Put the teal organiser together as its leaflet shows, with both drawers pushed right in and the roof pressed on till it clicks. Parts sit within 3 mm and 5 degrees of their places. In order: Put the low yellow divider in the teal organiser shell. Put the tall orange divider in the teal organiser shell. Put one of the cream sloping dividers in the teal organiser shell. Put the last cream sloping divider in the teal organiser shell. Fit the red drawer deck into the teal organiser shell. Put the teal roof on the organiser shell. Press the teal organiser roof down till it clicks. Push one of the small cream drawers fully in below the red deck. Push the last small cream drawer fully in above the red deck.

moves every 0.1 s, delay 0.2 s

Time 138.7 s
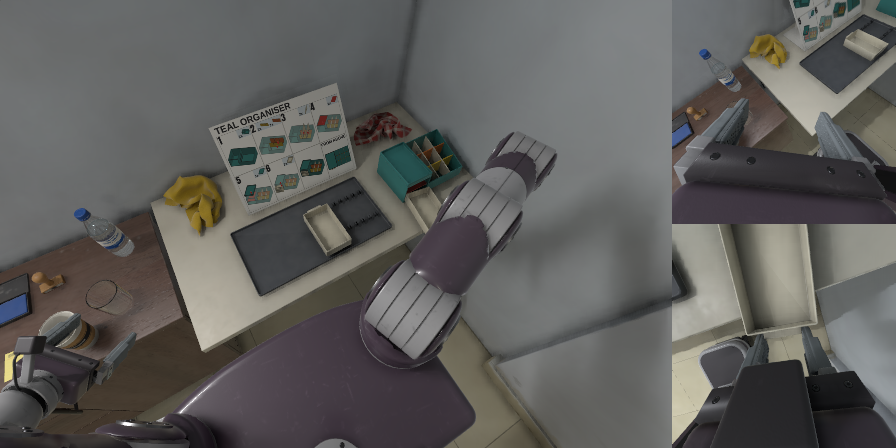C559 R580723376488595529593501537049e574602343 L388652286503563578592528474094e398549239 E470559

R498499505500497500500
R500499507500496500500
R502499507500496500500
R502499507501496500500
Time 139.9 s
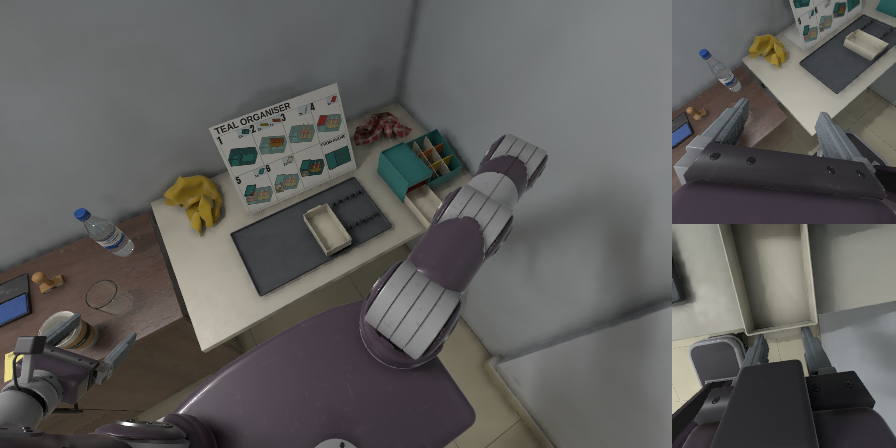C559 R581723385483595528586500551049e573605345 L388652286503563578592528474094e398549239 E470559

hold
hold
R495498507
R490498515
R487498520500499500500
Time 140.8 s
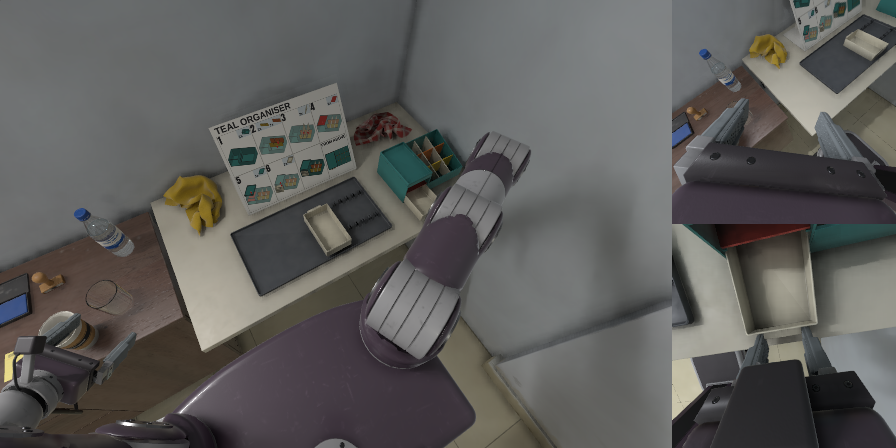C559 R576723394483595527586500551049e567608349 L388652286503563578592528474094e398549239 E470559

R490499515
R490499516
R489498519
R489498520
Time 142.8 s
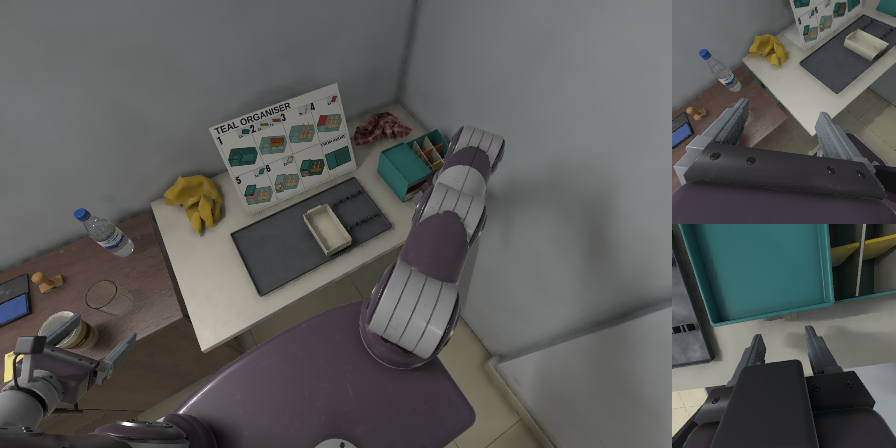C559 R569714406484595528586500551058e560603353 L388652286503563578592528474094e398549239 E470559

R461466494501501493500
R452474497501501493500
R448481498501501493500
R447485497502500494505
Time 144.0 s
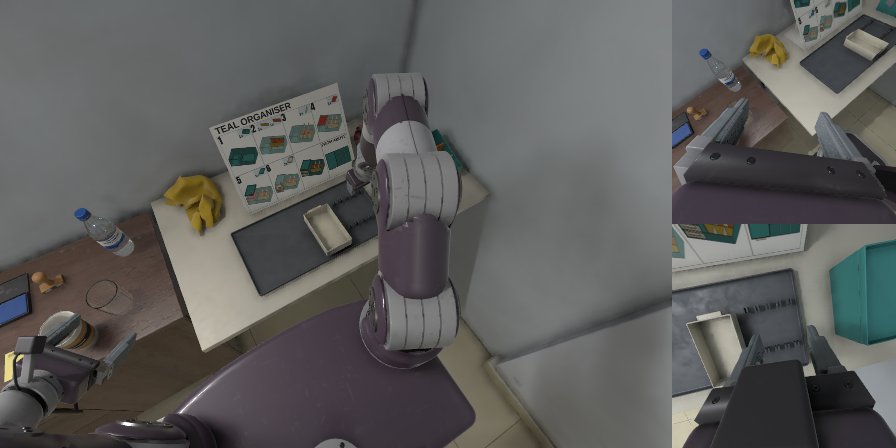C559 R510697402497594533586486549063e516580352 L388653286503563578592528474094e399549239 E470559

R471507499497499502500
R476506498497499502497
R487504498
hold
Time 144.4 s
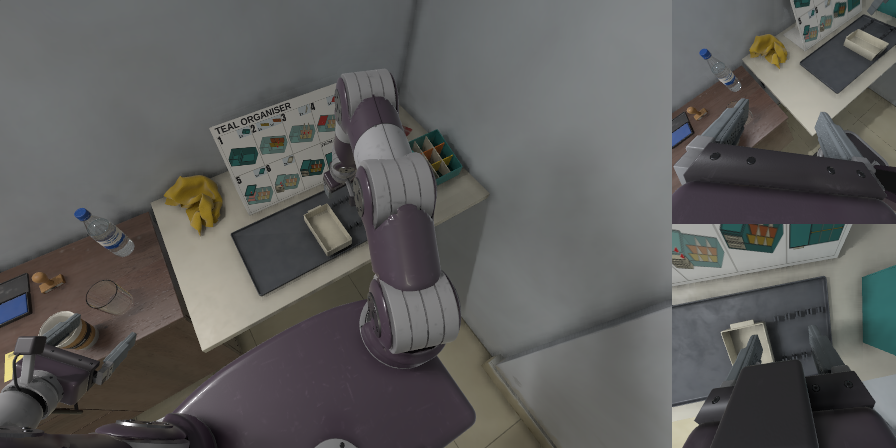C559 R497700401494596529586490550065e507581356 L388652286503563578592528474094e399549239 E470559

hold
hold
hold
hold
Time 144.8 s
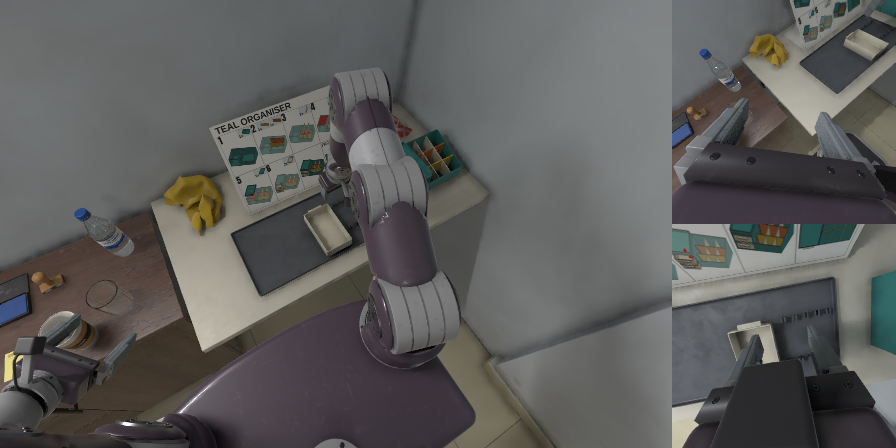C559 R496700401493596529586491550065e506581356 L388652286503563578592528474094e399549239 E470559

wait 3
R499500499e499502498
R486507497494500498500
R471515495486500497500
R464518495480500497500e478534499 Le498500501
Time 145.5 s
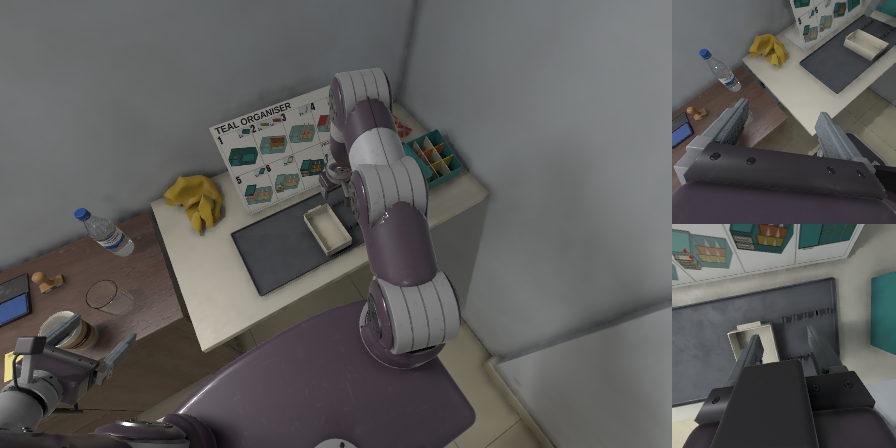C559 R495701402494596529586490550065e504582357 L388652286503563578592528474094e398549239 E470559

R463521495476499498500e482545498
R458518487474498502500e484543497
R461506489482498505500
R484502496493499502500
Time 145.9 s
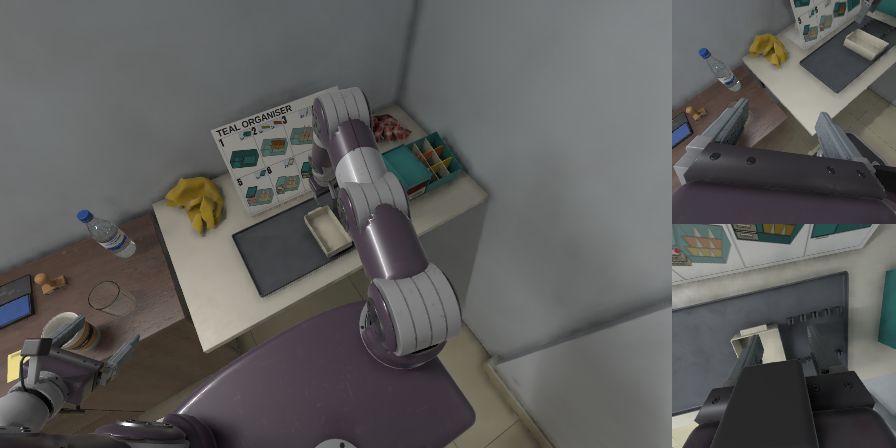C559 R486708400502599510586493550065e497595357 L388653286503563578593528474094e400549238 E470559

hold
Re500501499 Le493499501
hold
hold
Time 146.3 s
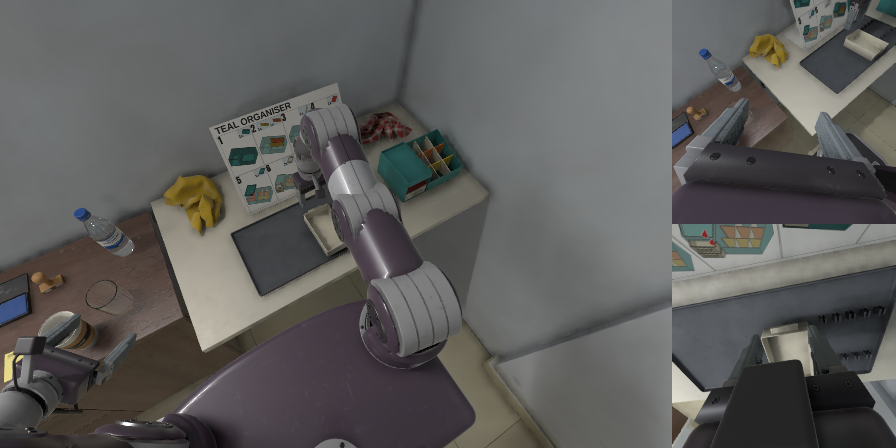C559 R479710398500600499585501552065e495599357 L388652286503563578592528474094e399549239 E470559

hold
hold
hold
R501499499
R502499499
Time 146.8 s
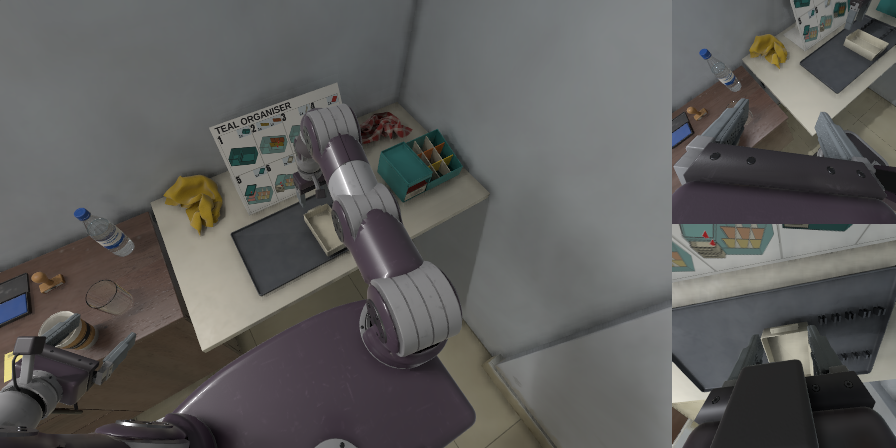C559 R479710398500600499585501552065e495599356 L388652286503563578592528474094e398549239 E470559

hold
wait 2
R499508500
R497517501500500499500
R497522500
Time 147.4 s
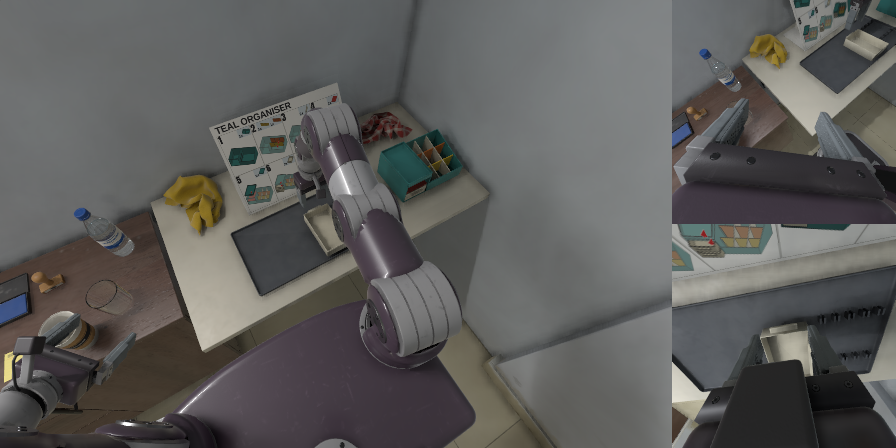C559 R479710399499600499585501552065e495600357 L388652286503563578592528474094e398549239 E470559

R499522499
R501520498
R501515498
R501508499
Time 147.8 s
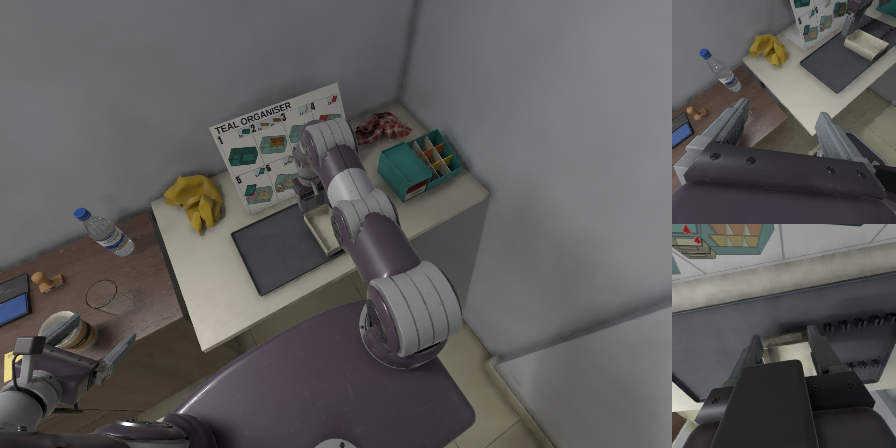C559 R478719398501600499585500552065e495610357 L388652286503563578592528474094e398549238 E470559

hold
hold
R500499499501500500460
R501499499501500500460
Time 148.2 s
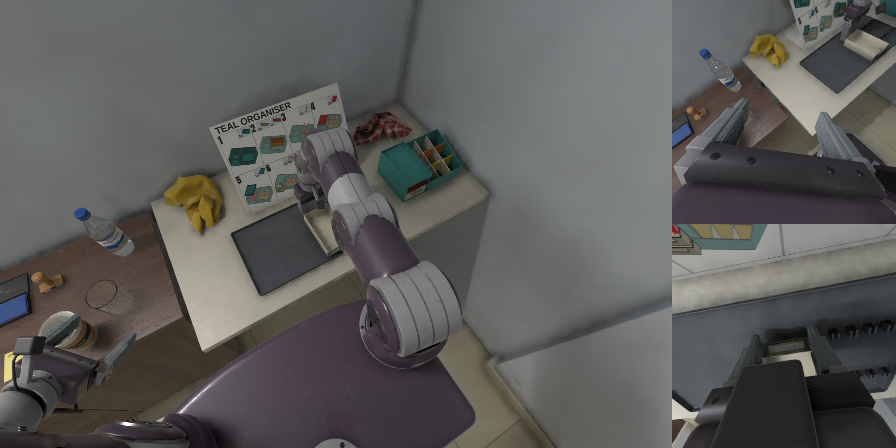C559 R478723398501600499585500552065e495612357 L388652286503563578592528474094e398549239 E470559

R501499499500500500460
R501499499500500500490
R501499499500500500490
R501499499500500500490
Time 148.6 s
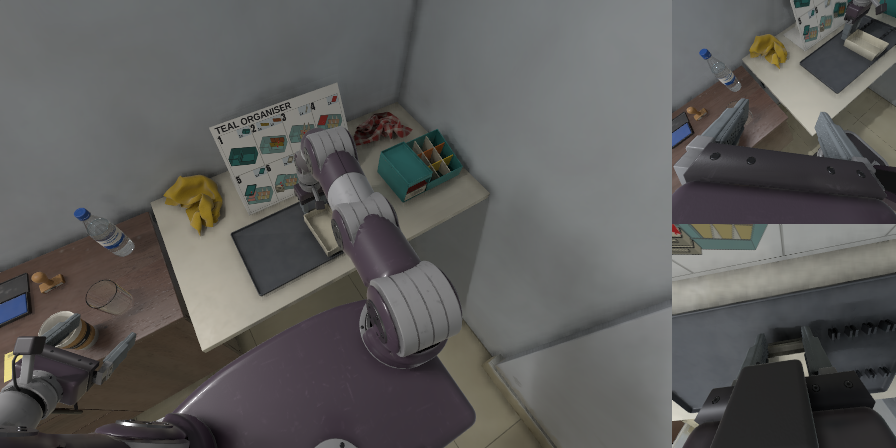C559 R478723398501600500585500552049e495612357 L388652286503563578592528474094e398549239 E470559

hold
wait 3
R500489499
R501479499500501500500
R505474500500503500500
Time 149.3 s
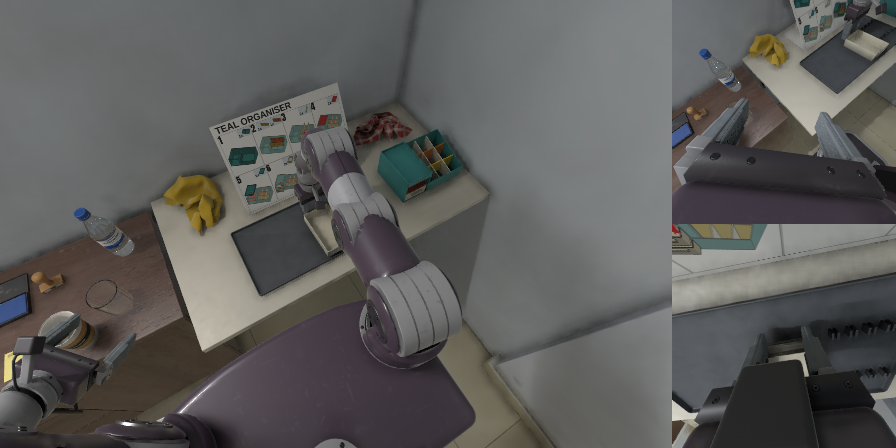C559 R478722398501600500585500552049e494610357 L388652286503563578592528474094e398549239 E470559

R510476500500506500500
R517484500500511501500
R524492501500516501500
R528497501501519501500
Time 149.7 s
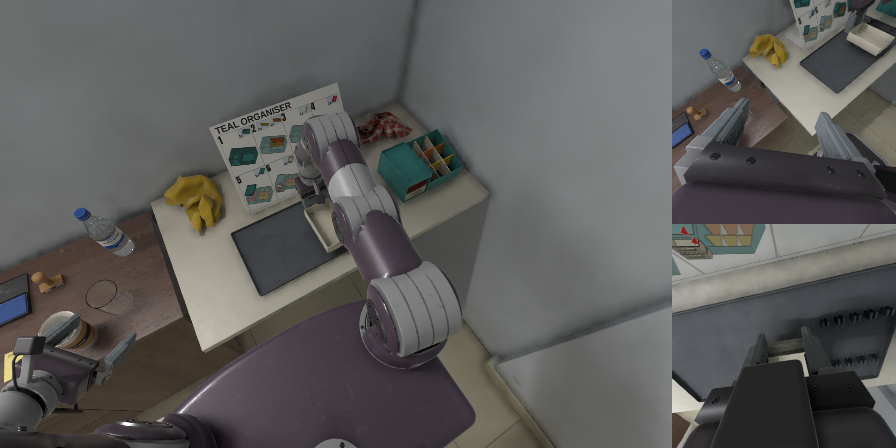C559 R481713399500600501589500546049e497600357 L388652286503563578593528474094e398549239 E470559

R529498500501519501500
R528498498501519501500
R528498498501519501500
R528498497501519501500
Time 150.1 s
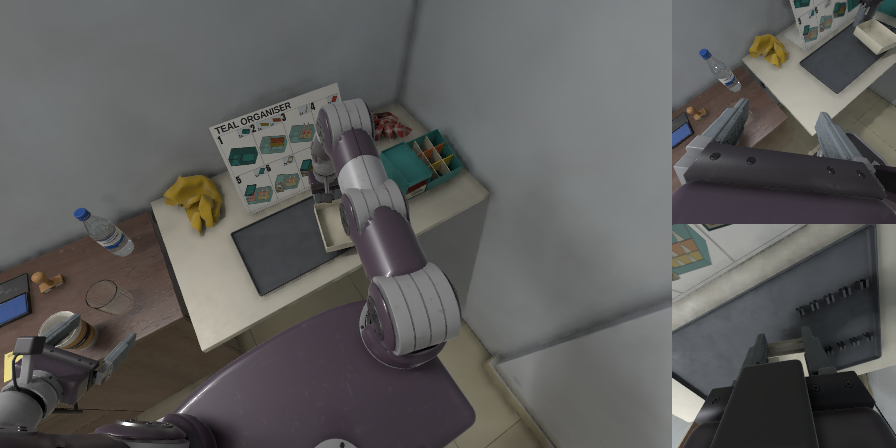C559 R492712399498600502598501521049e504596359 L388652286503563578592528474094e398549238 E470559

R529498496500518501500
R529499495500518501500
R528499495501518501500
R528499494501519501500
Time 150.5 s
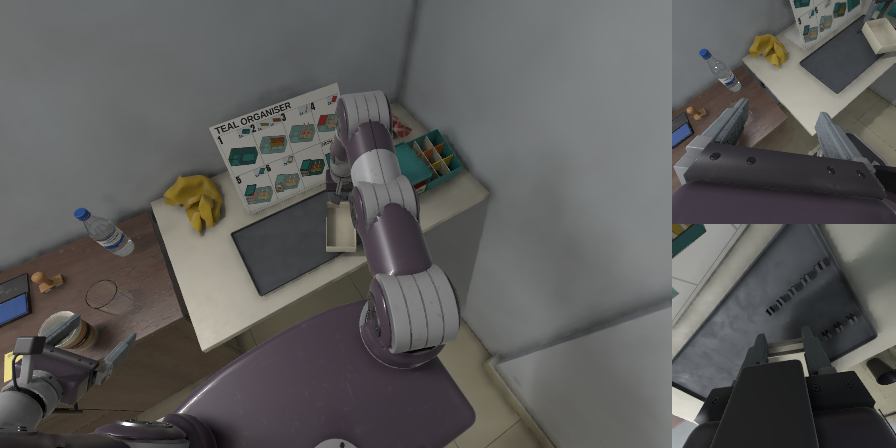C559 R503711398498600504600503493049e512593360 L388652286503563578592528474094e398549239 E470559

R528499494500519501500
R529499493500519502500
R529500492501518502500
R528500491501518501500
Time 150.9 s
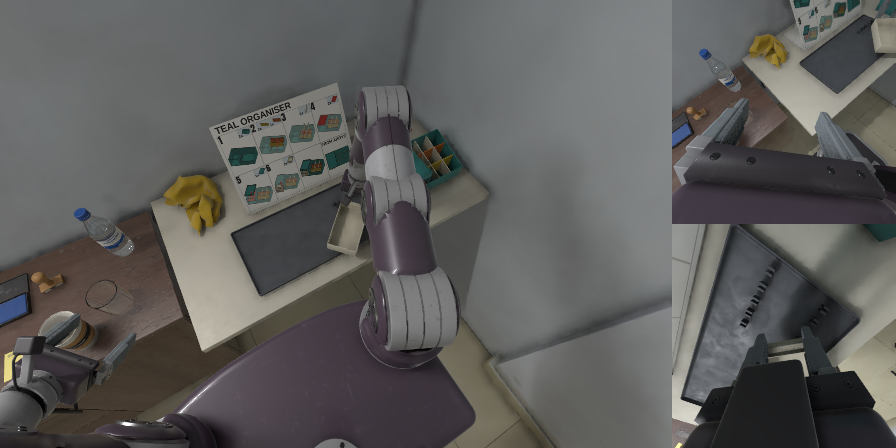C559 R515711396497600506594505466049e520591361 L388652286503563578592528474094e398549239 E470559

R527499491500518501500
R527499491500519502500
R528500490501519502500
R528500489501518502500
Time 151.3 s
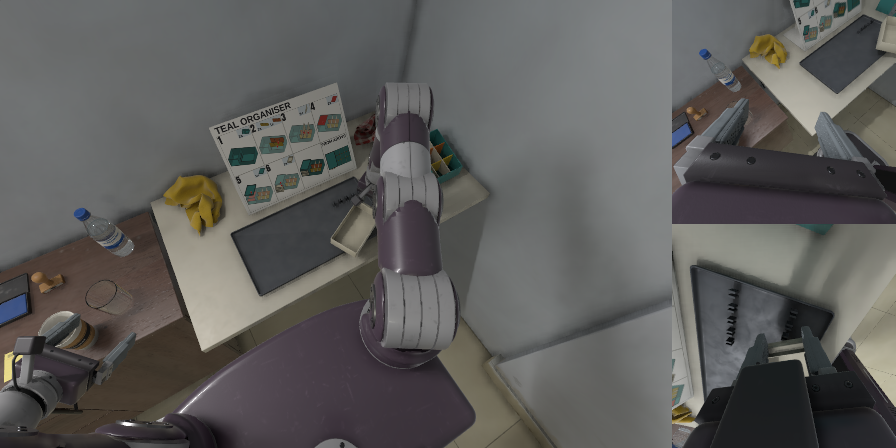C559 R527712393496600508581507442049e529590361 L388652286503563578592528474094e398549239 E470559

R527499489500518502500
R527499488500519503500
R526500488500519503500
R526500488500518502500
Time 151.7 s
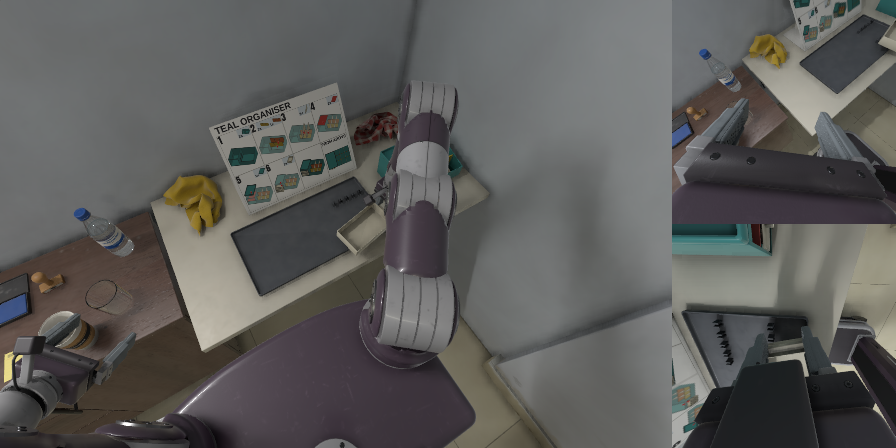C559 R538712389495599510562510422049e538589359 L388652286503563578592528474094e398549239 E470559

R525501487500518502500
R525500487501519503500
R524500487501519503500
R524500487500518503500
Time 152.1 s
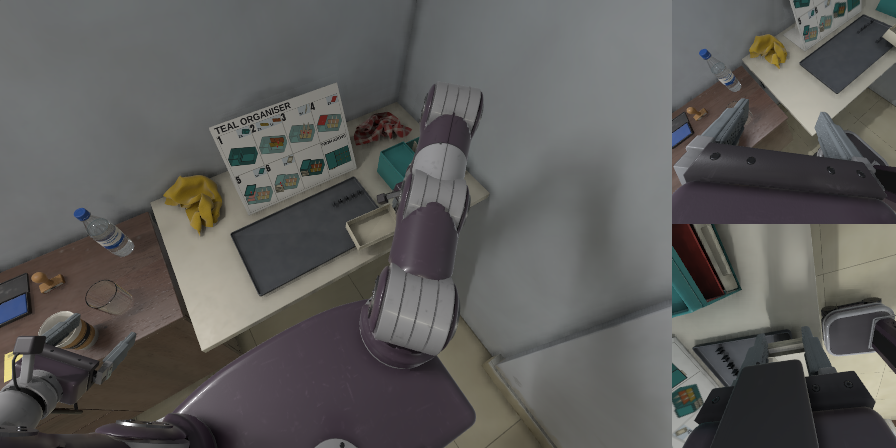C559 R549712385494599511538513408049e547589357 L388652286503563578592528474094e398549239 E470559

R523501487500518503500
R523501487500518503500
R522501487500518503500
R521500488500519503500
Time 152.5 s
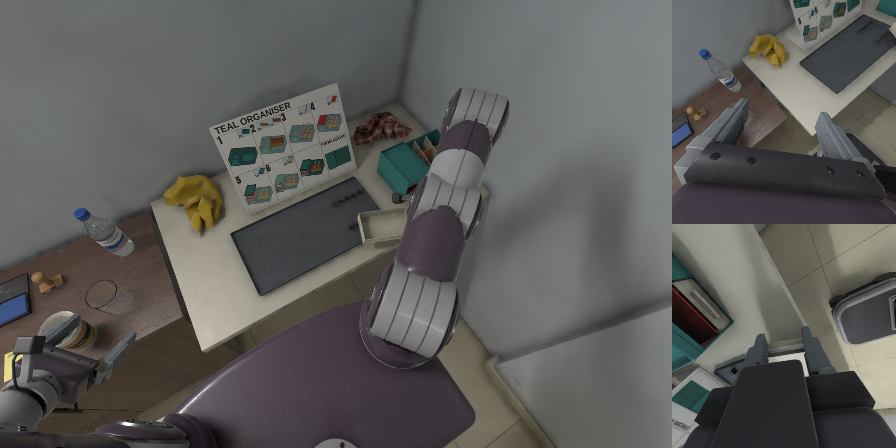C559 R559713380493599514511514402049e556589353 L388652286503563578592528474094e397549239 E470559

R520500489500519503500
R519501489500518503500
R518501489500518503500
R518501490500518504500
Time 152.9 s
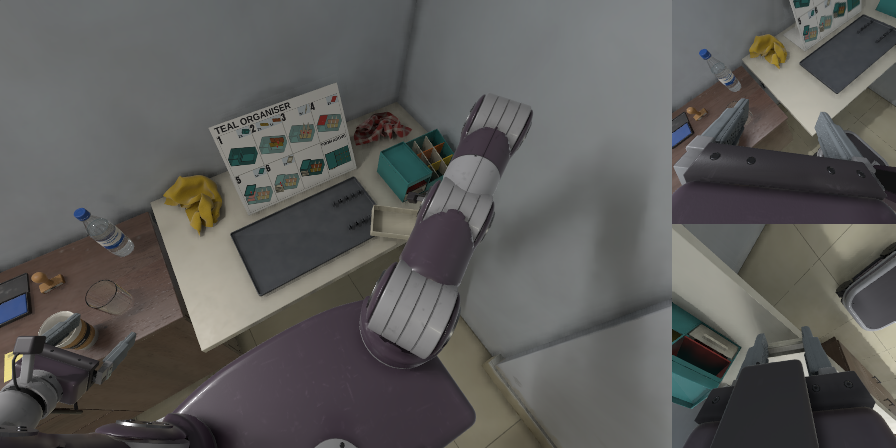C559 R568714376493599515483514402049e563590349 L388652286503563578592528474094e397549239 E470559

R517501490500519504500
R516500491500519503500
R515500492500518503500
R514501493500518504500
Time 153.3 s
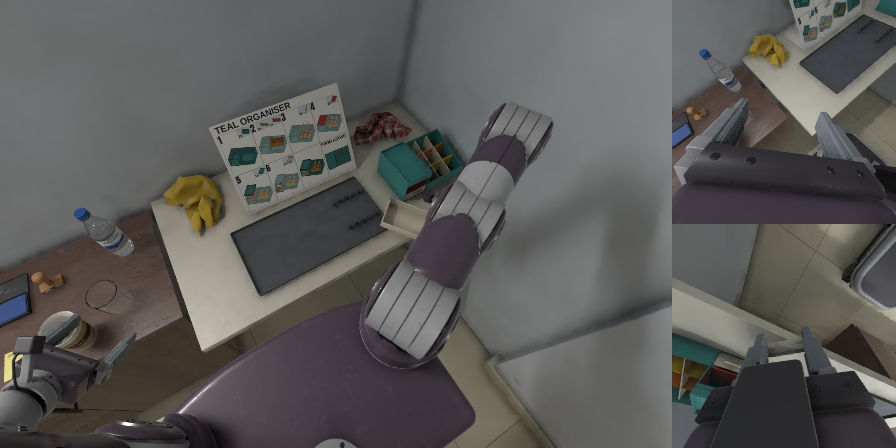C559 R575715372492598517456512411049e570591346 L388652286503563578592528474094e397549239 E470559

R512501494500518504500
R511501496500518504500
R510502497500518504500
R508502499500518504500
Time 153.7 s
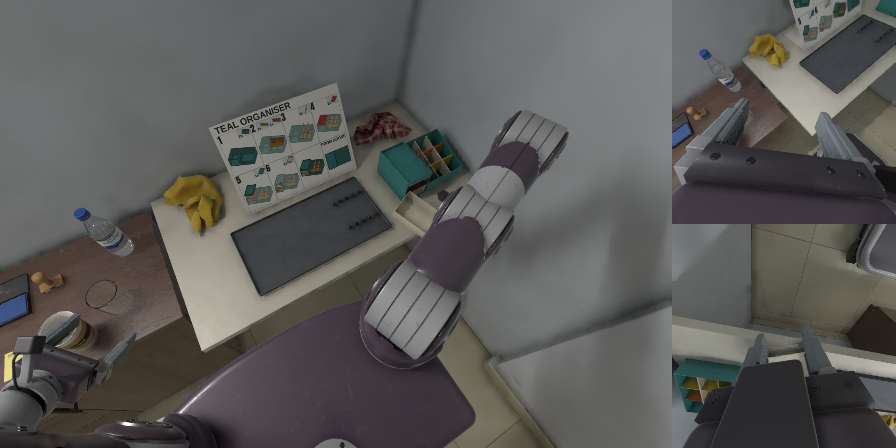C559 R581715370491598519434509426049e574592343 L388652286503563578592528474094e397549239 E470559

R506502501500518505500
R504502503500517504500
R502502504500515504500
R502501504500512503500
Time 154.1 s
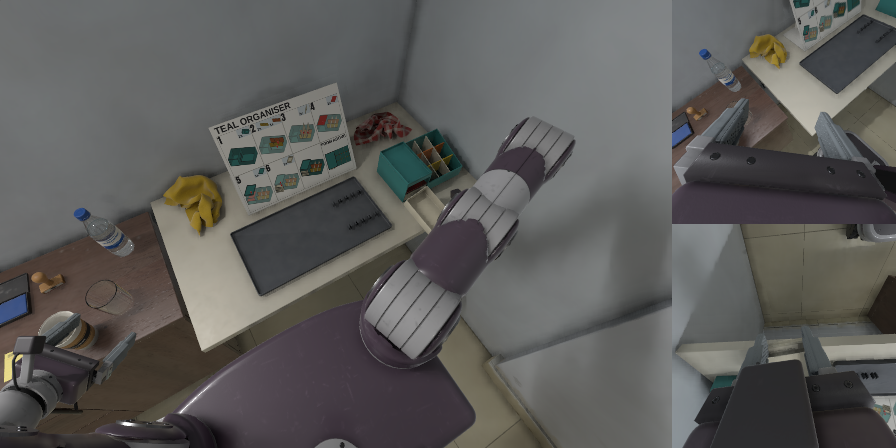C559 R584717370490597521416503446049e576594341 L388652286503563578592528474094e397549239 E470559

R501500503500508502500
hold
R500499500501501500500
hold
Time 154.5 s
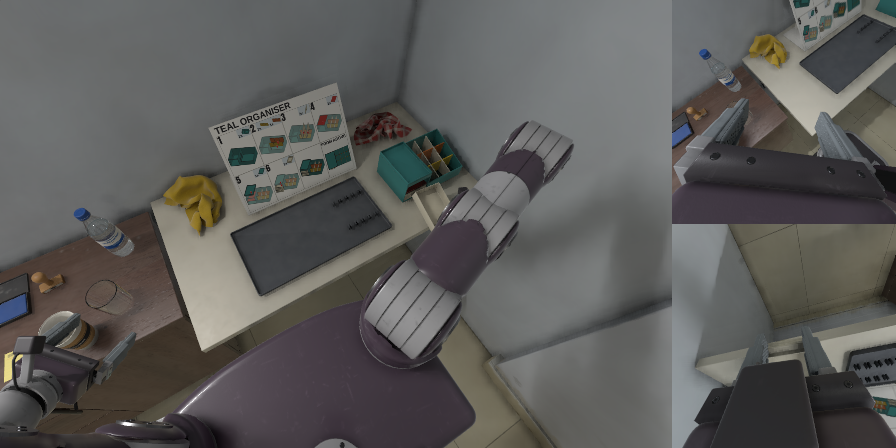C559 R585718371490597522409500460049e576595342 L388652286503563578592528474094e397549239 E470559

hold
R495500503500500501500
R492501507499501501500
R491502508
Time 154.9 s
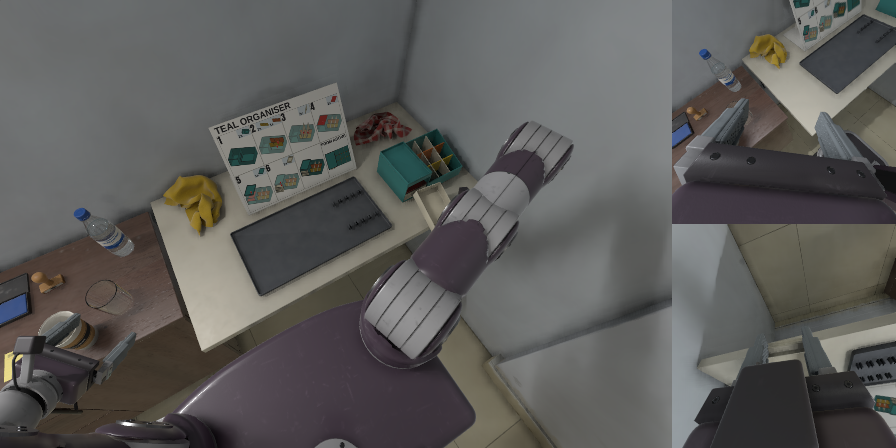C559 R585718371490597523408500460049e576596342 L388652286503563578592528474094e397549239 E470559

R493503507500500501500
R495504506501500501500
R496504504
R496503503
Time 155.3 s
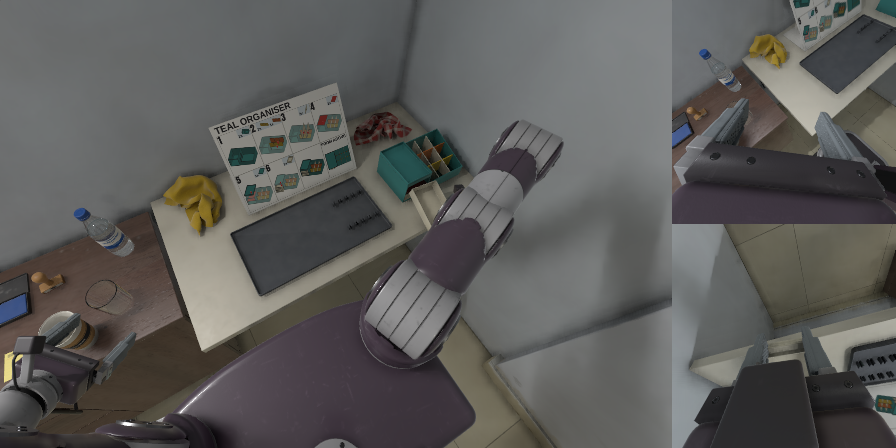C559 R582719375489597522408498460049e574598344 L388652286503563578592528474094e397549239 E470559

R496502502500500500500
R496502502499500499500
R496501503
R497497503498499499500
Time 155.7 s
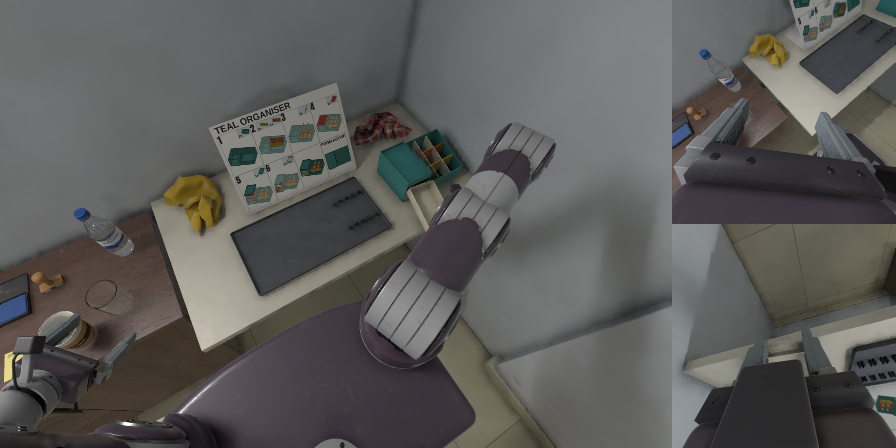C559 R580721376489597522408498461049e572599345 L388652286503563578592528474094e397549239 E470559

R498494503497498499500
R498492503496498499500
R499492503496498498500
R499492504496497498500
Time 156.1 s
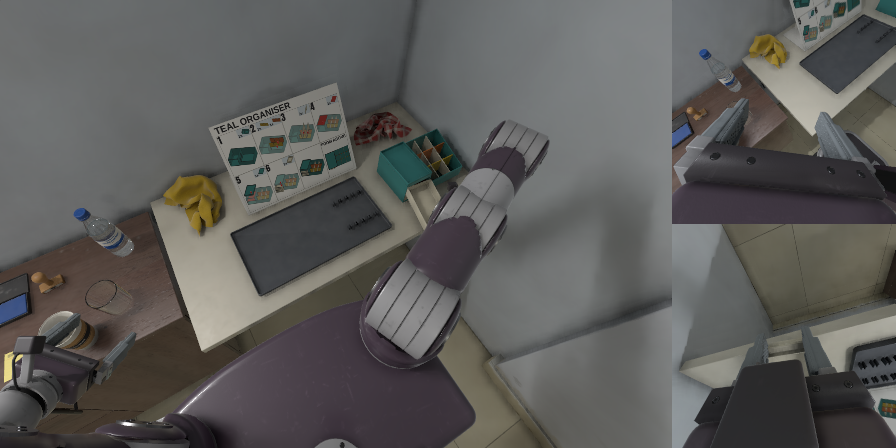C559 R579721378490598518408498460049e570598347 L388652286503563578592528474094e397549239 E470559

R500491505496497498500
R501491506496496498500
R503490507496495498500
R503490507495495497500
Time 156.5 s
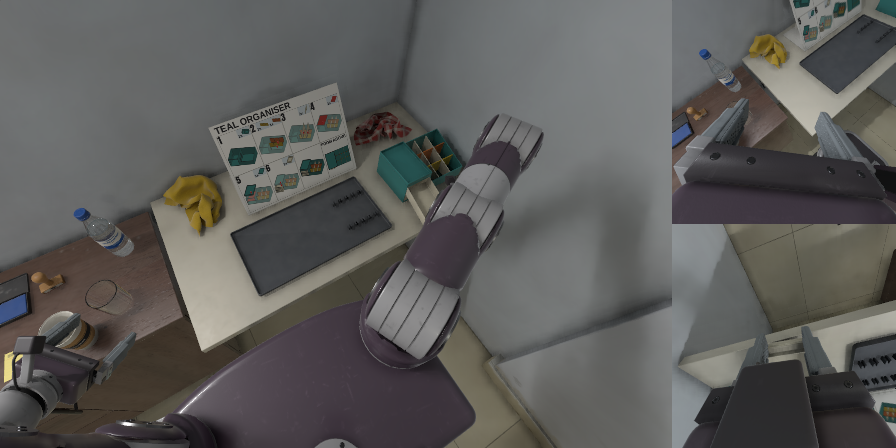C559 R579717380493599511409498458049e567596349 L388652286503563578592528474094e397549239 E470559

R503490507495496497500
R502491506496497497500
R502492505497497498500
R502495503498498499500
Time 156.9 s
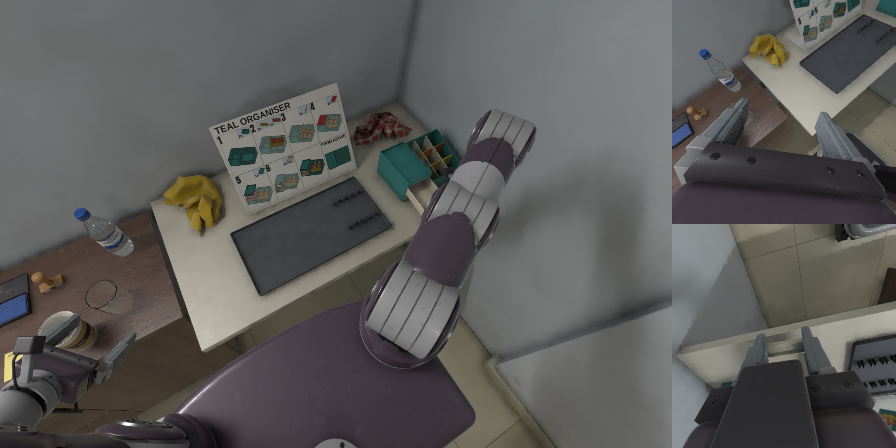C559 R581714383496600504412498452049e564596350 L388652286503563578592528474094e397549239 E470559

R501497501
hold
hold
hold
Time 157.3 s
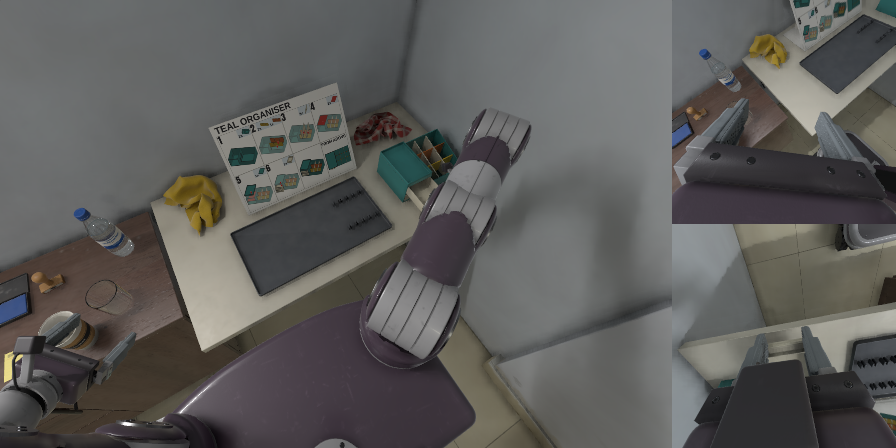C559 R581712384497600501413498450049e564596351 L388652286503563578592528474094e397549239 E470559

hold
R499499499
R498499499
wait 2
R500498499
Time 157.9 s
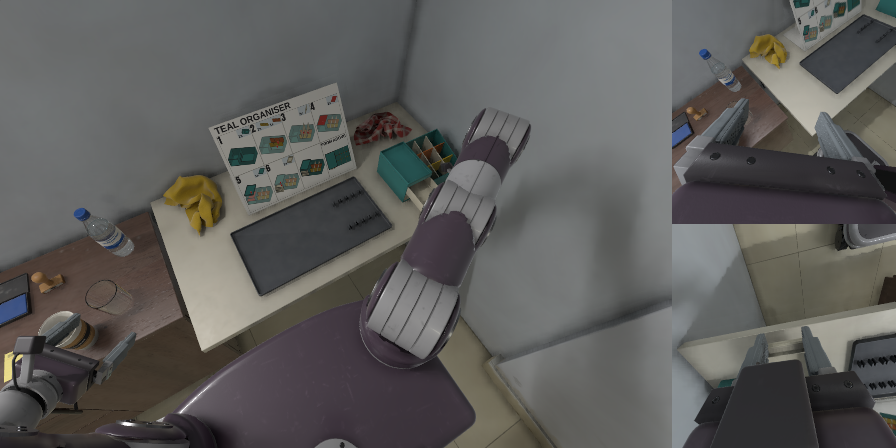C559 R581712384497600501413498450049e563596351 L388652286503563578592528474094e397549239 E470559

hold
R497498503
R492498511
R488498519
R487498523
R487498522500499499515
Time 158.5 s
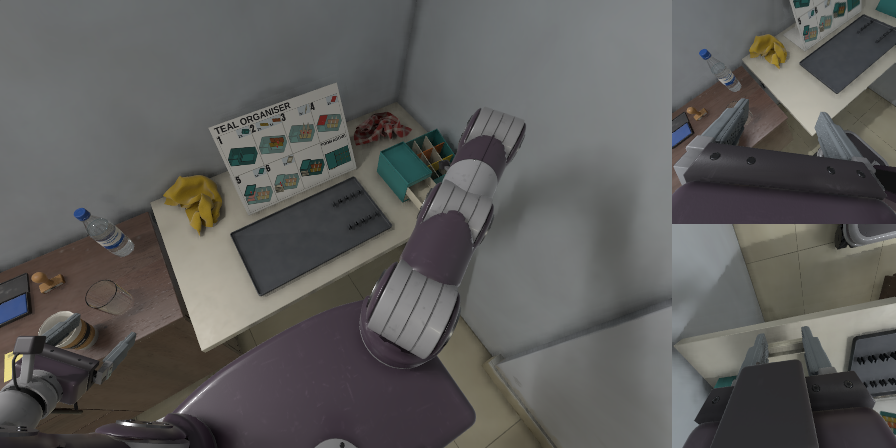C559 R578712389498600501413498450049e561597353 L388652286503563578592528474094e397549239 E470559

R487498520500499499509
R489499517
R490499516501500501500
R491499513503500502500
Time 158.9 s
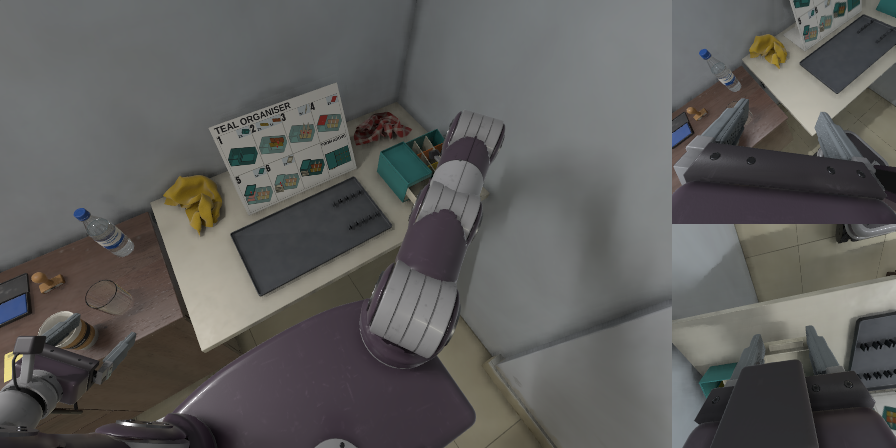C559 R573712398499600500414499450058e556602355 L388652286503563578592528474094e398549239 E470559

R493499510506500503500
R495499507509500504500
R496499507509500505500
R496499507509500505500
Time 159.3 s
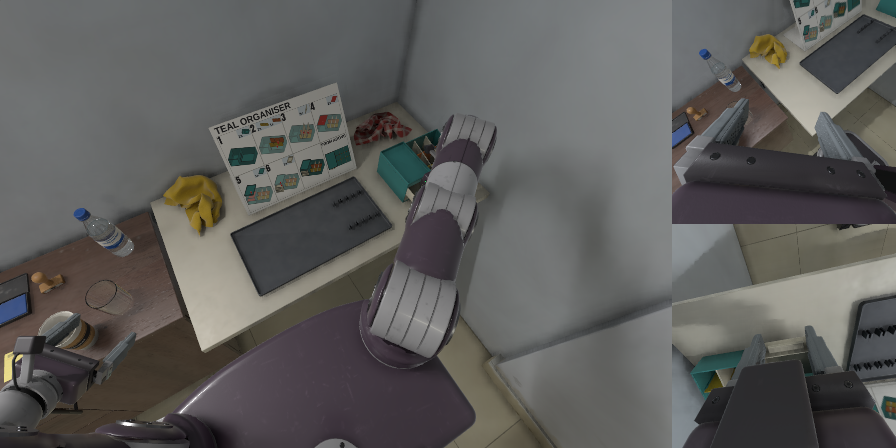C559 R570712403494600507414499450058e555603356 L388652286503563578592528474094e398549239 E470559

R496499507509500505500
R495498508508500504500
R494498509508500504500
R494498510506500503500
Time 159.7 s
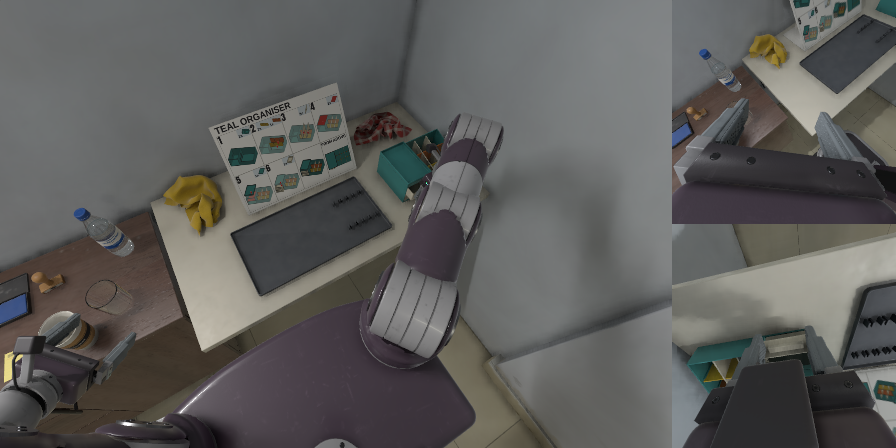C559 R568712406488597519414499450058e557602355 L388652286503563578592528474094e397549239 E470559

R494499510
R493499510
R494498509
R496498506
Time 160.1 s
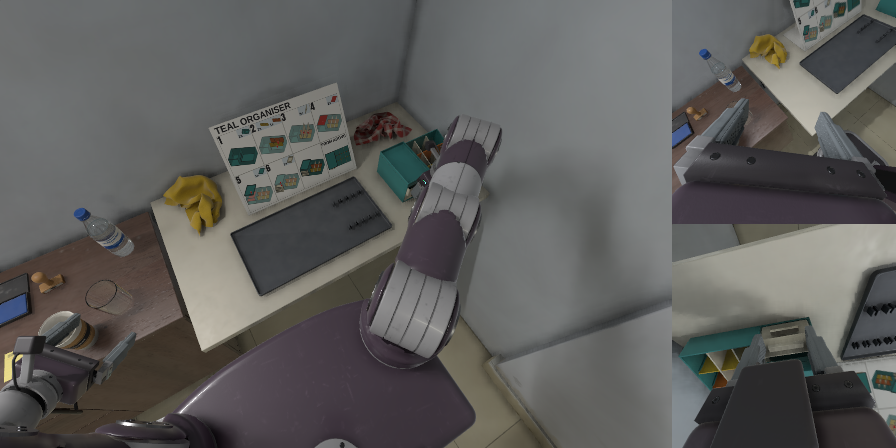C559 R565712411485596524414499450058e556604356 L388652286503563578592528474094e397549239 E470559

hold
R499499500
hold
hold
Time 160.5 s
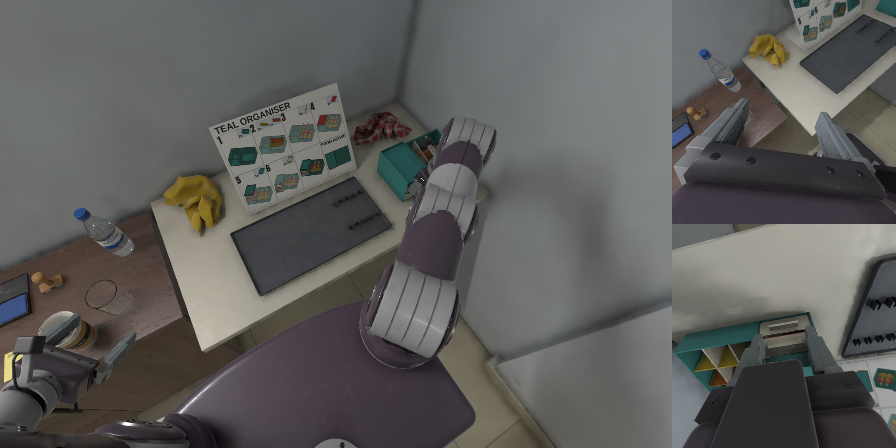C559 R564712413485596524414499449058e555605356 L388652286503563578592528474094e397549239 E470559

R504496492
R508492485501500500505
R510483481
R510472480500500500508
R510463480
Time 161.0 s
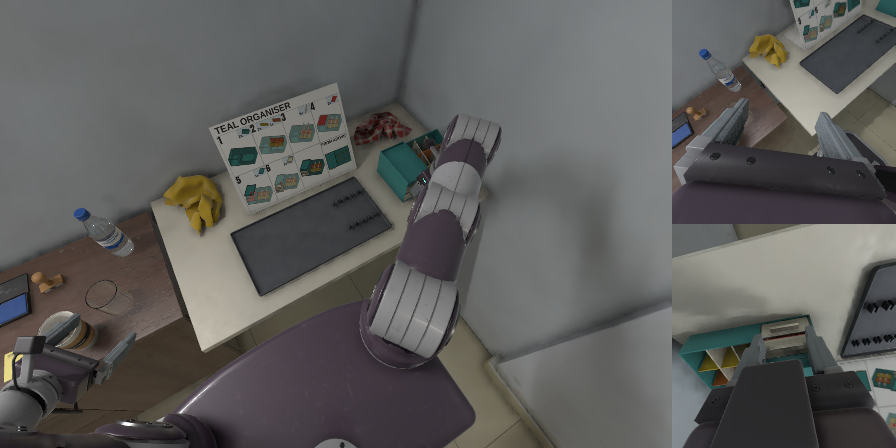C559 R567710409485596525414500449063e558599354 L388652286503563578592528474094e398549239 E470559

R509458481499500501506
R508460483
R507465485499500500503
R506473488
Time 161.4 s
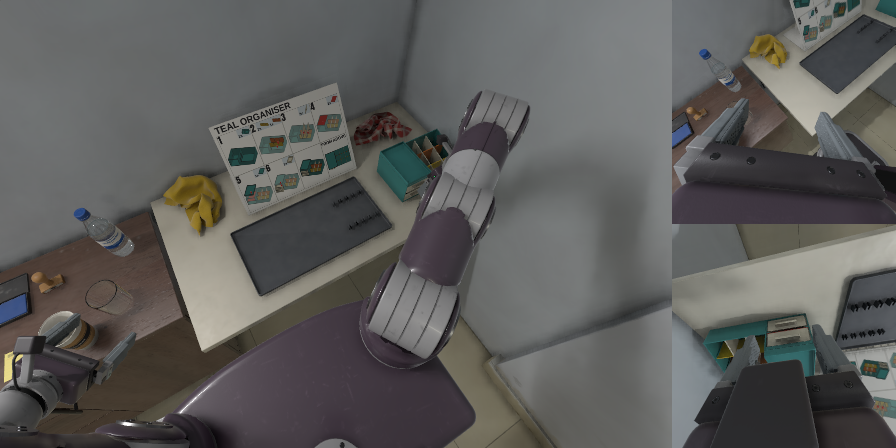C559 R571695402485596525414500450077e560582349 L388652286503563578592528474094e397549239 E470559

R504480491
R502489494
hold
hold
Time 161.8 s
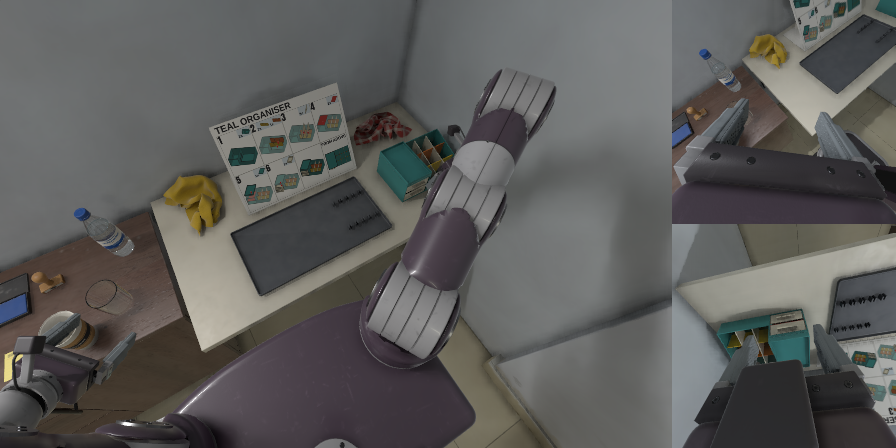C559 R573685398485596525413500450080e560574346 L388652286503563578592528474094e397549239 E470559

hold
hold
hold
hold
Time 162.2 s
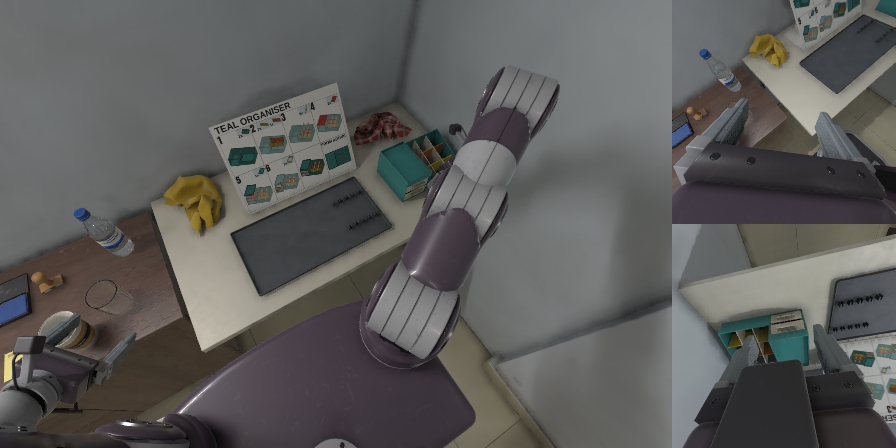C559 R573685398485596524414499450080e560574346 L388652286503563578592528474094e397549239 E470559

hold
hold
hold
hold
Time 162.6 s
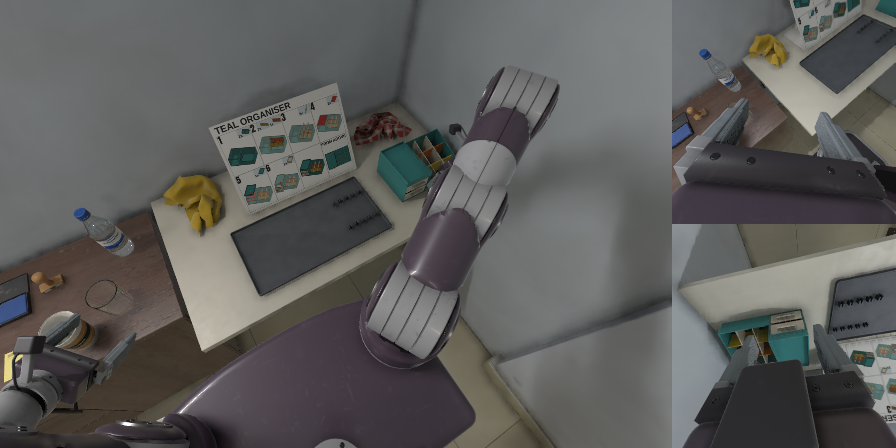C559 R573685398485596524414499450080e560574346 L388652286503563578592528474094e397549239 E470559

done
